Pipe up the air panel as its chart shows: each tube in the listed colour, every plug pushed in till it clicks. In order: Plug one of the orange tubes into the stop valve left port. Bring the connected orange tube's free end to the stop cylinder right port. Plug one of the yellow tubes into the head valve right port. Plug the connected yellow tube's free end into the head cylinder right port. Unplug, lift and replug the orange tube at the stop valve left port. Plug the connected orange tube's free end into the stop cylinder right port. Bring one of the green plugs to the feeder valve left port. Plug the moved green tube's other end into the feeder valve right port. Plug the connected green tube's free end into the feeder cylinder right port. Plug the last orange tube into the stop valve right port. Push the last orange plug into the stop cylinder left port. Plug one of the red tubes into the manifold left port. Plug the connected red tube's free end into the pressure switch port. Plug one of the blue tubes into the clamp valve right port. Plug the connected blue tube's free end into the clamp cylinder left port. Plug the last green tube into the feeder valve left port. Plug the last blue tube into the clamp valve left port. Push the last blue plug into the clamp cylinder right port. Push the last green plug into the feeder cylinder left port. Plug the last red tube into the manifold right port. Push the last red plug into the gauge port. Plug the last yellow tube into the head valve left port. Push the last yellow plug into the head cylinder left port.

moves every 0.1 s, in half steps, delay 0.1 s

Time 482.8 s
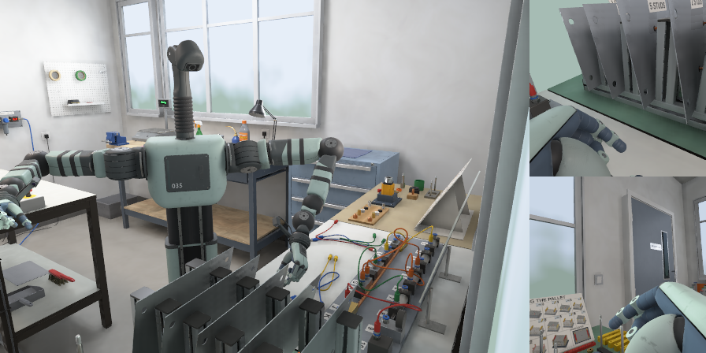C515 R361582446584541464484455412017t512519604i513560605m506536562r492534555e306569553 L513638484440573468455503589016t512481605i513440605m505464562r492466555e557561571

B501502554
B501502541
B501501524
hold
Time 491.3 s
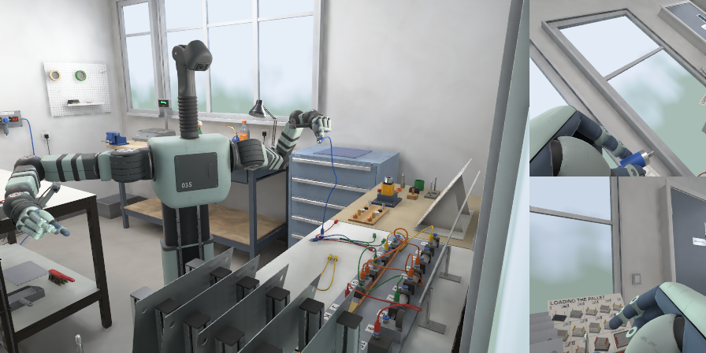C515 R386582437589541479500454411017t512519604i513560605m506536562r492534555e313569532 L549551565505570428481571568003t515473605i514453606m505462553r492464546e514585650

L565556504531482483500t502476490i505523489
L563556503531482483500i505523489
L563556503531482483500
L562556505531482483500
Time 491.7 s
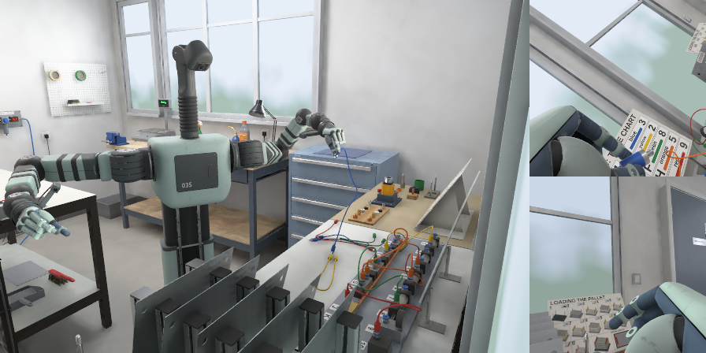C515 R386582437589541479500454411017t512519604i513560605m506536562r492534555e313569532 L564564566523582448480556580003t515473605i513453606m505462553r492464546e514577651

L562558505531482483500
L563556503529480482500
L565556504529480482500
L565558504529482485500
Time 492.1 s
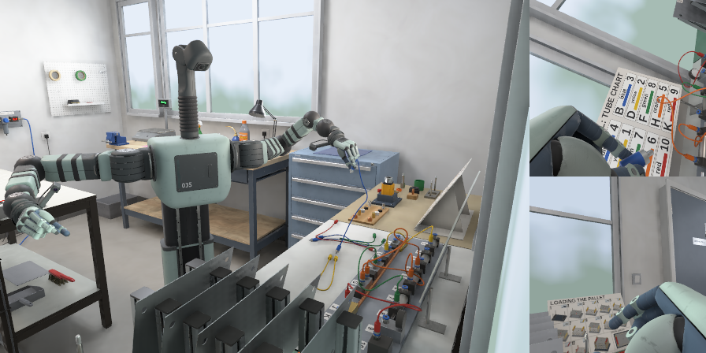C515 R386582437589541479500454411017t512519604i513560605m506536562r492534555e313569532 L580579568541588475473538589003t516473605i513453606m505462553r492464546e518569650

L563558503529482485500
L563558503531482483500
L562558502529482482500t501476490
L562560502529482482500
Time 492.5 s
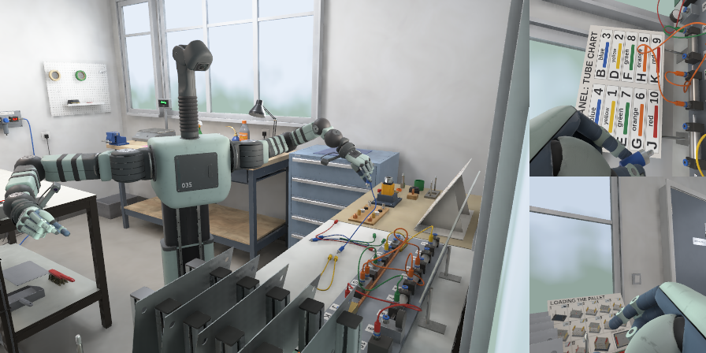C515 R386582437589541479500454411017t512519604i513560605m506536562r492534555e313569532 L593590570552586498466522591003t516473605i513453606m505462553r492464546e524566646

L559562502531482483500
L556566502531482483500
L554572501525484484500
L552578502520486487500
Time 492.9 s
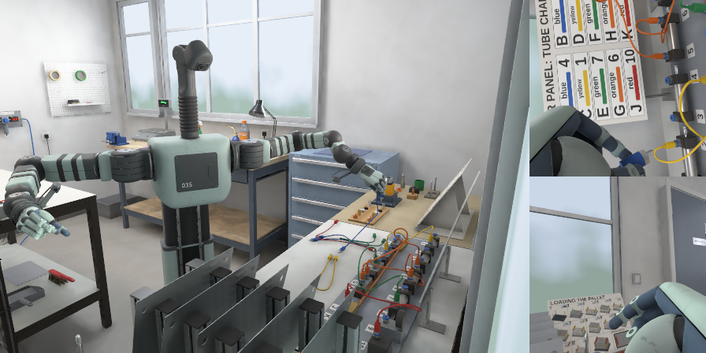C515 R387582437589541479500455411017t512519604i513560605m506536562r492534555e313569532 L608606571561574528454505589003t516473605i513453606m505462553r492464546e535565638

L548586504513492493500
L544594506t500476491
L534590505
L525578504
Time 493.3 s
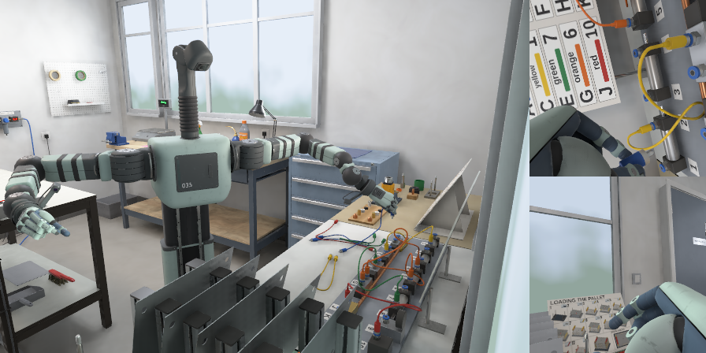C515 R387582437589541479500455411017t512519604i513560605m506536562r492534555e313569532 L618623572563568537450499587003t515473605i513453606m505462553r492464546e540566633

L516558502
L509538502
L503518500t500481493i504519492
Lt498488496i502512496
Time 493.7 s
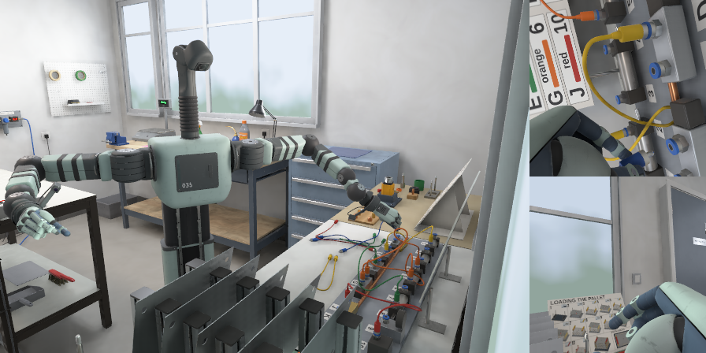C515 R387582437589541479500455411017t512519604i513560605m506536562r492534555e313569532 L622636573563568537450500587003t515473605i513453606m505462553r492464546e544567628

L499498502
hold
Lt500488496
hold
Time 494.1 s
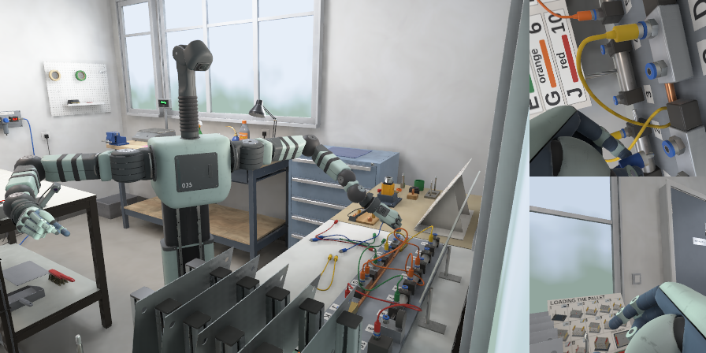C515 R387582437589541479500455411017t512519604i513560605m506536562r492534555e313569532 L622637573563568536450500587003t513473605i513451607m505462553r492464546e544567627

hold
L497498500
hold
hold
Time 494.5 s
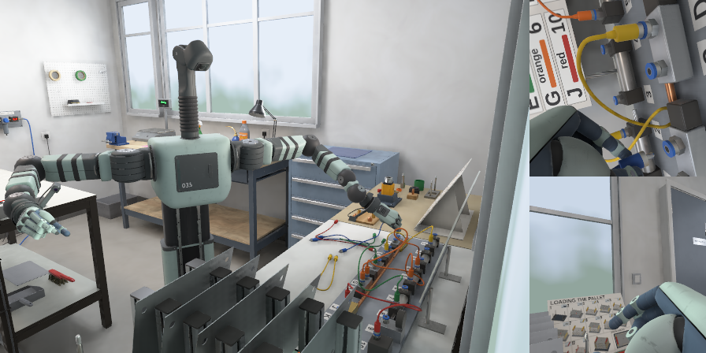C515 R387582437589541479500455411017t512519604i513560605m506536562r492534555e313569532 L622637572563568536450500587003t513473605i513451607m505462553r492464546e544567627

hold
hold
hold
hold
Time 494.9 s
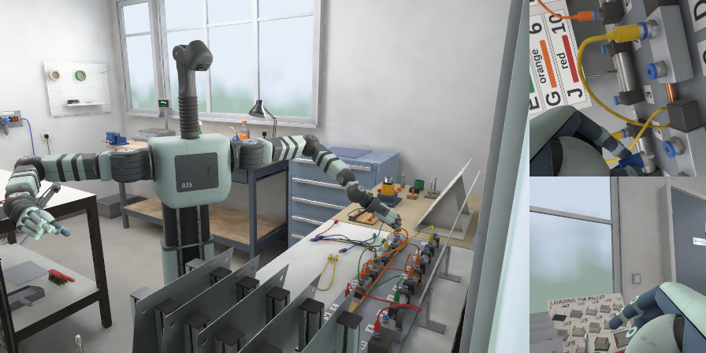C515 R387582437589541479500455411017t512519604i513560605m506536562r492534555e313569532 L622637572563568536450500587003t513473605i513451607m505462553r492464546e544567627

hold
L496506502500500497500
L495512504t502489497i502512496
L495514504500500497500
L496512502499500494500t502490497
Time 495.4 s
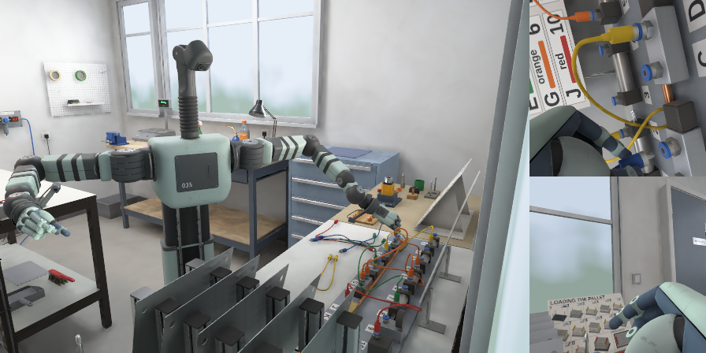C515 R387582437589541479500455411017t512519604i513560605m506536562r492534555e313569532 L622639573564568536450501587003t513473605i513451607m505462553r492464546e544567627

L497510500i502511496
L499508502
L499508502498500499500t500489497
L498508503497500498500i501509497r500500501
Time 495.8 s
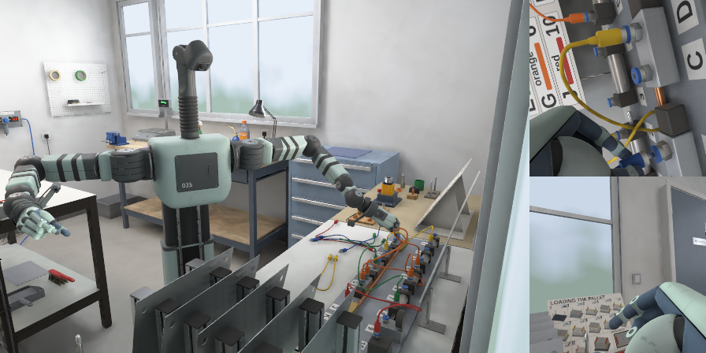C515 R387582437589541479500455411017t512519604i513560605m506536562r492534555e313569532 L621641573566566536450502587002t514473605i514453606m505462553r492464546e545568626

L498510503496500499500i501510497
L499510504496500499500t503487496i502512496
Lt504486496i503515495
Lt504485495i503517494
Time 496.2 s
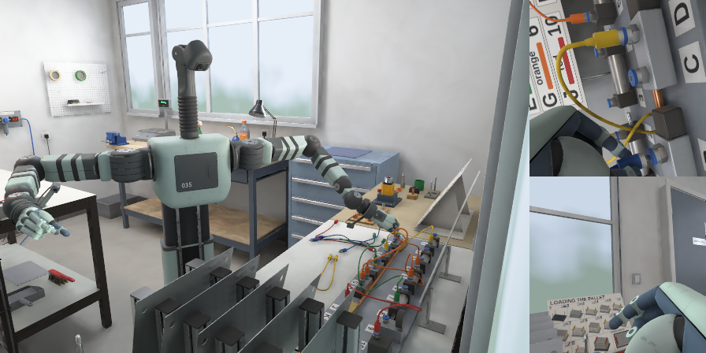C515 R386582437589541479500455411017t512519604i513560605m506536562r492534555e313569532 L621642573567566534450505587003t512472604i513451606m505462553r492464547e545568626

L500508503t504483494i503519493r500500499
Lt504482493i503521491
hold
Lt505483494
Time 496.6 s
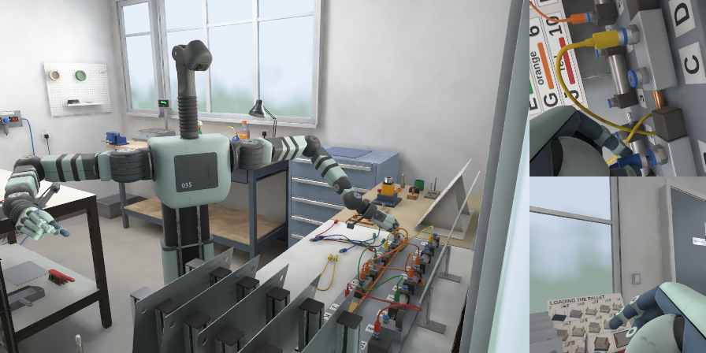C515 R386582437589541479500455411017t512519604i513560605m506536562r492534555e313569532 L621642572567566534450506587002t512471604i515451607m505462553r492464547e545568626

hold
hold
hold
hold
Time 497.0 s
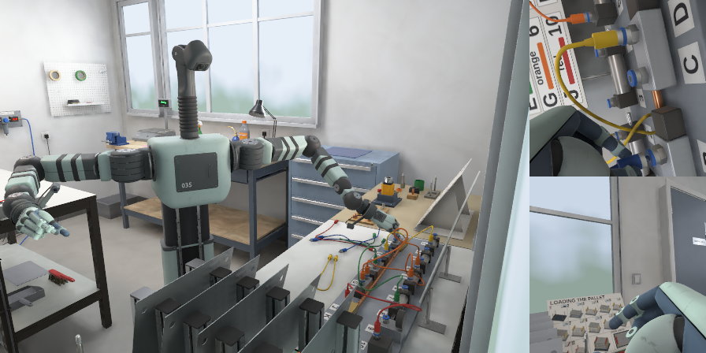C515 R386582437589541479500455411017t512519604i513560605m506536562r492534555e313569532 L621642573567566534450506587002t512472604i513452606m505462553r492464546e545568626

hold
hold
L501508506500500500500t506474488i505526487r500500501
L500512507498500499500t507471486i506530484
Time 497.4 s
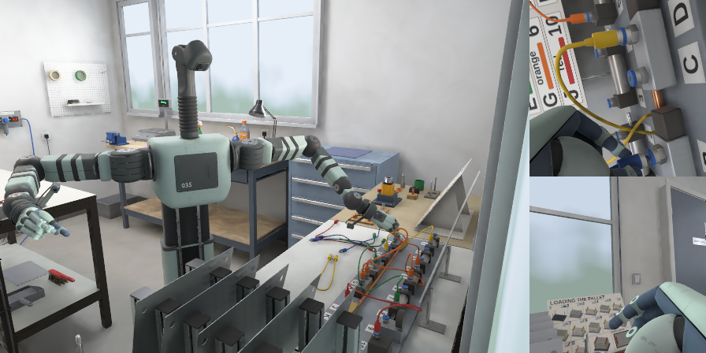C515 R386582437589541479500455411017t512519604i513560605m506536562r492534555e313569532 L621642573567566534450506587002t513472604i513452606m505462553r492464546e545568626

L500514507497500500500
L501516508497500500500t507471486
hold
hold
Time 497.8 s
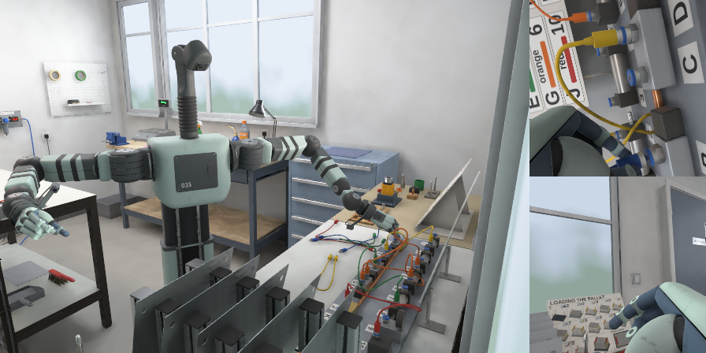C515 R386582437589541479500455411017t512519604i513560605m506536562r492534555e313569532 L621642573568566532450509586002t513471604i513451606m505462553r492464547e545568626

hold
L501518506500500500500
L501520506497500500500
L501524506
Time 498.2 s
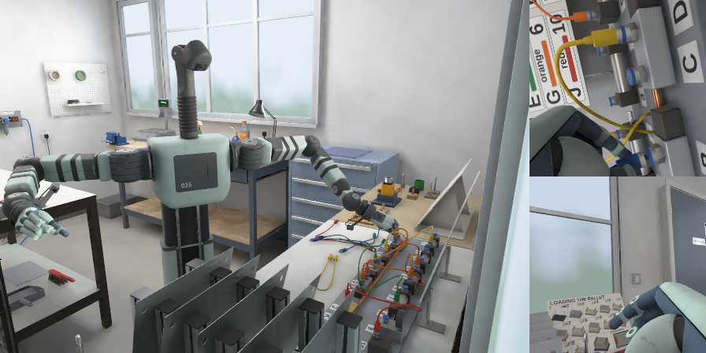C515 R386582437589541479500455411017t512519604i513560605m506536562r492534555e313569532 L621643573569565532450510586001t512471604i513451606m505462553r492464547e545568626

L502524507499500502500
L504520505
hold
hold
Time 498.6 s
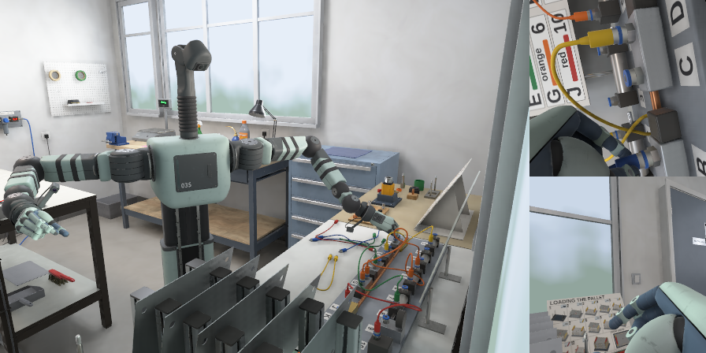C515 R386582437589541479500455411017t512519604i513560605m506536562r492534555e313569532 L621644573569565530450513586001t511470604i513451606m505462553r492464547e546568625

hold
Lt510472486i507531483r500500499
hold
hold
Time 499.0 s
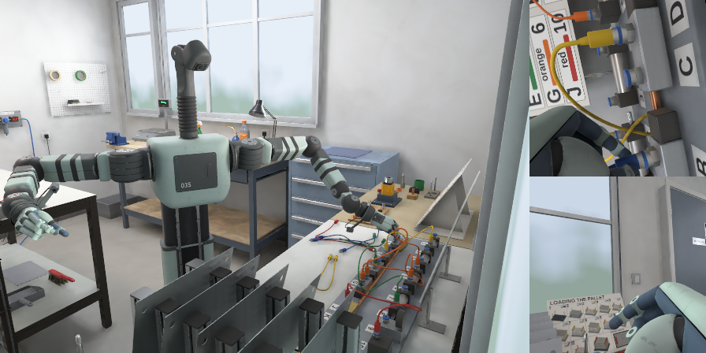C515 R386582437589541479500455411017t512519604i513560605m506536562r492534555e313569532 L621644573569565530450513586001t511470604i513451607m505462553r492464547e546568625

hold
hold
hold
hold
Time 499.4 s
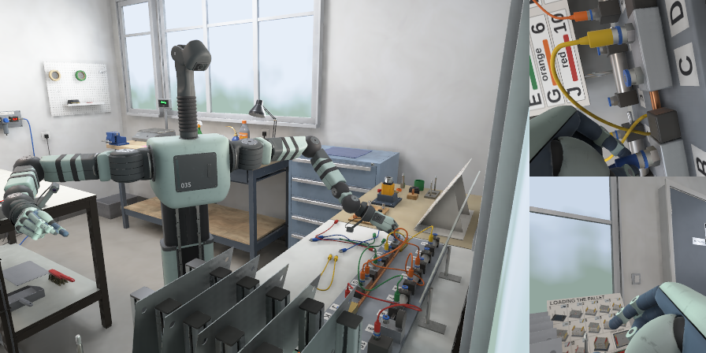C515 R386582437589541479500455411017t512519604i513560605m506536562r492534555e313569532 L621644573569565530450513586001t511470604i513451607m505462553r492464546e546568625

hold
hold
hold
Lt511473486
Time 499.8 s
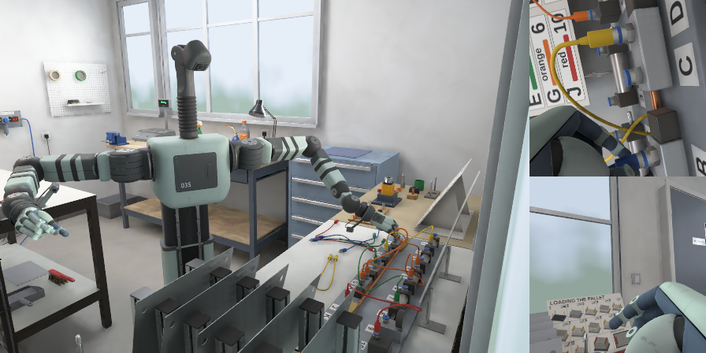C515 R386582437589541479500455411017t512519604i513560605m506536562r492534555e313569532 L621644573569565530450513586001t511470604i513451607m505462553r492464546e546568625

hold
hold
hold
hold
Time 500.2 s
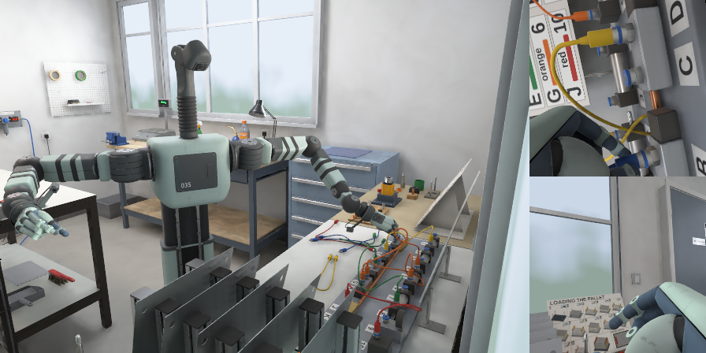C515 R386582437589541479500455411017t512519604i513560605m506536562r492534555e313569532 L621644573569565530450513586001t512470604i513451607m505462553r492464546e546568625

hold
hold
hold
hold
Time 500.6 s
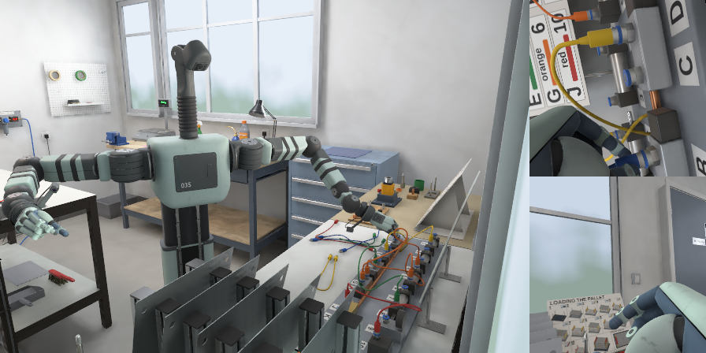C515 R386582437589541479500455411017t512519604i513560605m506536562r492534555e313569532 L621644573569565530450513586001t512470604i513451607m505462553r492464546e546568625

hold
hold
hold
Lt512473487
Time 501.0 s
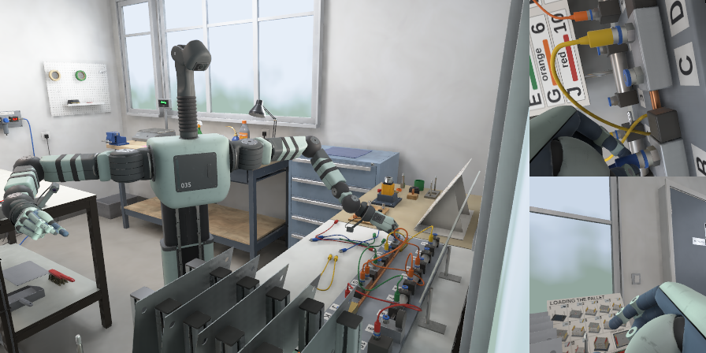C515 R386582437589541479500455411017t512519604i513560605m506536562r492534555e313569532 L621644573569565530450513586001t512470604i513451607m505462553r492464546e546568625

hold
hold
hold
hold
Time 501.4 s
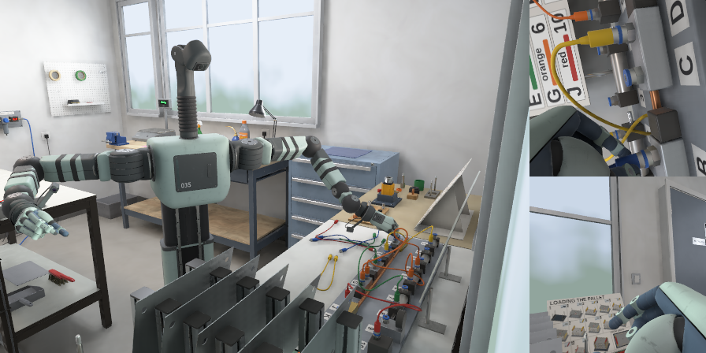C515 R386582437589541479500455411017t512519604i513560605m506536562r492534555e313569532 L621644573569565530450513586001t512470604i513451606m505462553r492464546e546568625

hold
hold
hold
hold
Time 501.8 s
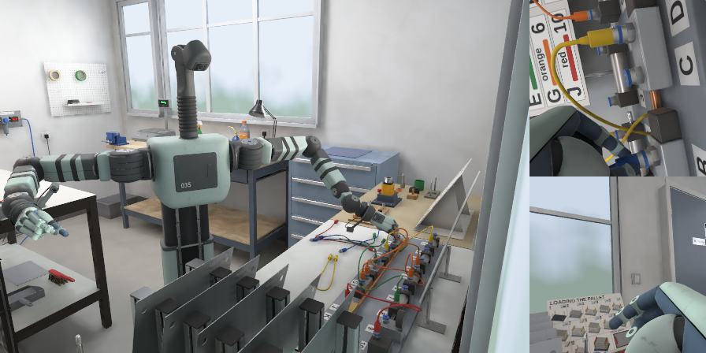C515 R386582437589541479500455411017t512519604i513560605m506536562r492534555e313569532 L621644573569565530450513586001t513470604i513451606m505462553r492464546e546568625

hold
L499508504t507484494i503518493
L499500502t501498500i500502500
Lt499501500i500500499
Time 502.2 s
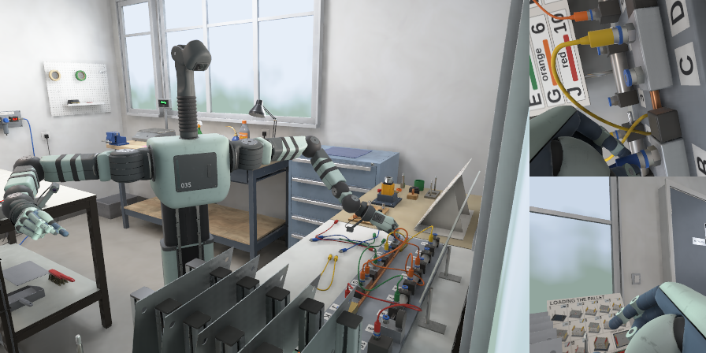C515 R386582437589541479500455411017t512519604i513560605m506536562r492534555e313569532 L621644573569566531450513586001t513470604i513450607m505462553r492464546e545568625

L499500502t500501500i500500499
L491492498i500500499
L480482493t501501500i500499500
L468466489t500504500i499497500
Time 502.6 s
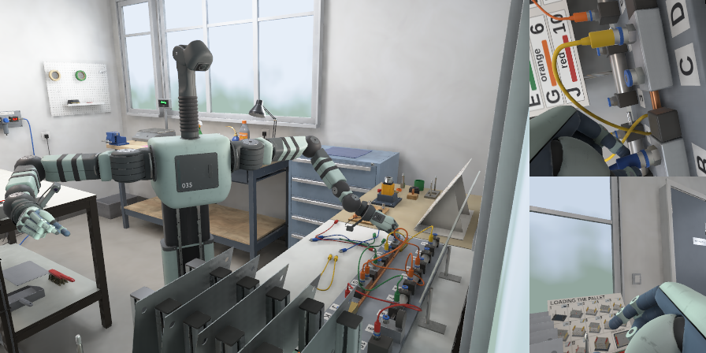C515 R387582437589541479500455411017t512519604i513560605m506536562r492534555e313569532 L620643572568566531450512586004t512472604i513448606m505462553r492464546e544568627

L463452486499500502500t500508500i500493499m500502503r500501504
L471446488493502512500t500510500i500492499m500502504
L483448492486504525500t500506500m500500505r500501504e475486526
L490450497483504532500t500502500i500497500m500500505r500501505e481490521
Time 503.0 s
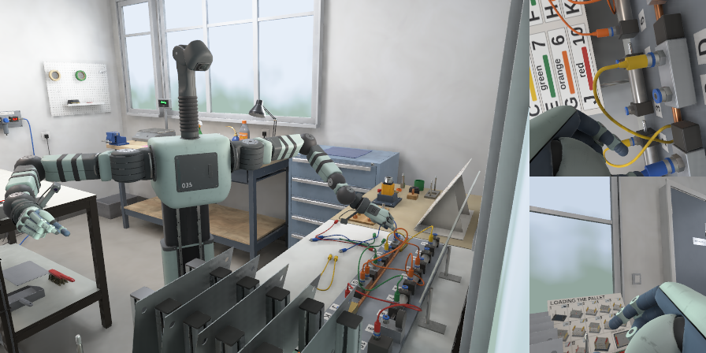C515 R386582437589541479500455411017t512519604i513560605m506536562r492534555e313569532 L614633570564571528450512586015t513480604i513442605m505464556r492465550e539565633

L492452501483502535500m500500505
L484456505483502535500m500500504r500501504
L472468511483502535500
L465486516483504535500i500501500
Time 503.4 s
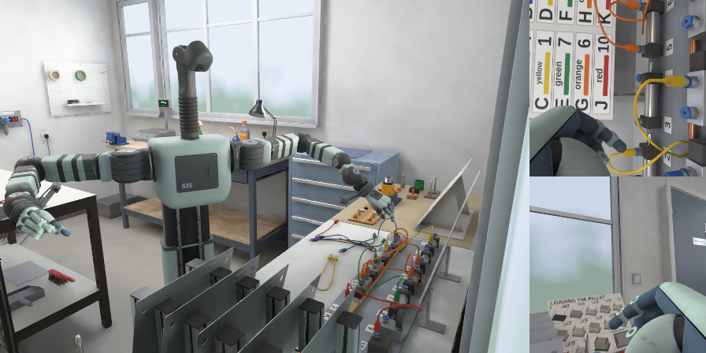C515 R387582437589541479500455411017t512519604i513560605m506536562r492534555e313569532 L611625569547587517449510586016t513481604i513440606m506464561r492466554e537565636

L461502518483504535500
L463512519482502534500
L464520518482502534500
L464524518483504535500
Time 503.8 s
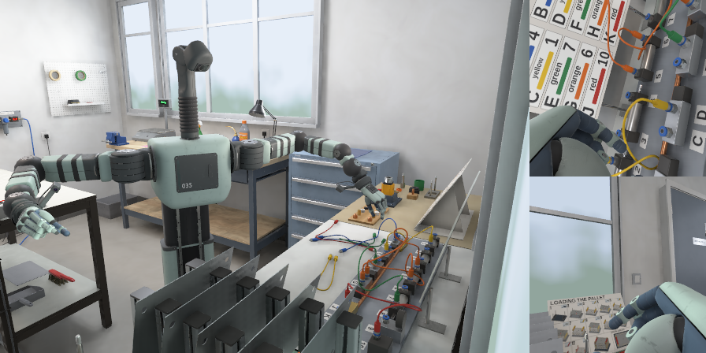C515 R386582437589541479500455411017t512519604i513560605m506536562r492534555e313569532 L602624572523597504449508586016t513481604i513440606m506464562r492466555e533565639

L465524519483504535500
L469526517483502535500
L469530517483502535500
L471534515482504534500
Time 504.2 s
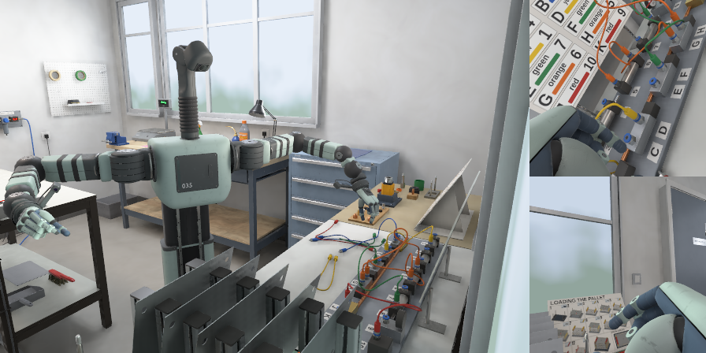C515 R387582437589541479500455411017t512519604i513560605m506536562r492534555e313569532 L593630576497600491449506586016t513481604i513440606m506464562r492466555e532566641

L473536515482504534500
L477540513483502535500
L482542511483502535500
L487546507482504534500
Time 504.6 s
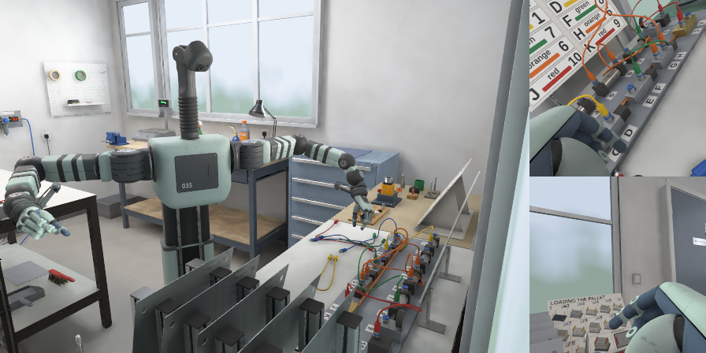C515 R386582437589541479500454411017t512519604i513560605m506536562r492534555e313569532 L587638578470593478449504586016t513481604i513440606m506464562r492466555e534569639

L490550507482504534500
L494548505483502532500
L498542503485502529500
L500524503492502517500
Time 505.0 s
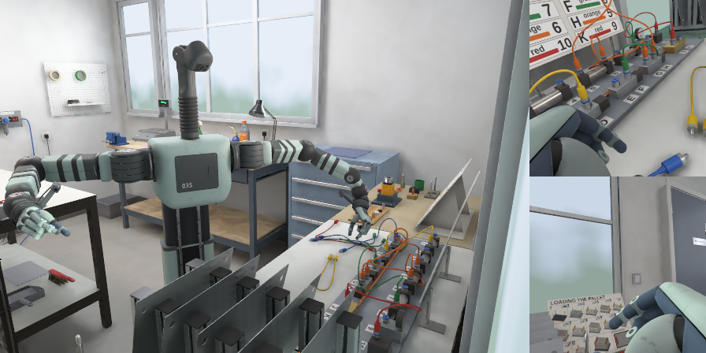C515 R387582437589541479500455411017t512519604i513560605m506536562r492534555e313569532 L584648579448579467451503587016t513481604i513440606m506464562r492466555e541575631

L499506502498500506500
hold
hold
hold
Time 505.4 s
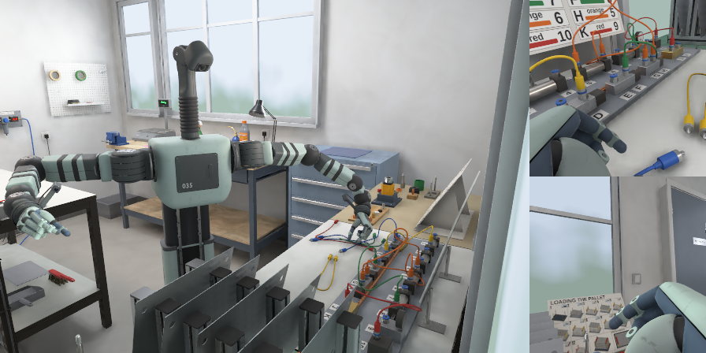C515 R387582437589541479500455411017t512519604i513560605m506536562r492534555e313569532 L584651579441573465451503587016t513481604i513440606m506464562r492466555e544577627

hold
L478506486
L457512470500496500500
L455522470
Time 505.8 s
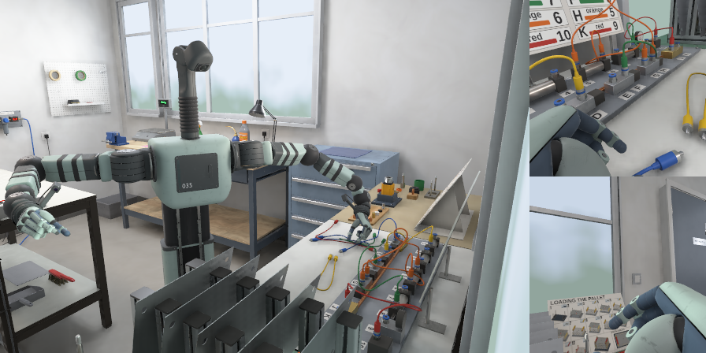C515 R387582437589541479500455411017t512519604i513560605m506536562r492534555e313569532 L581652577441573465451502587016t513481604i513440606m506464562r492466555e541578630

L464530478501496498500
L480528487501496498500
L492520494498496499500
L498512499
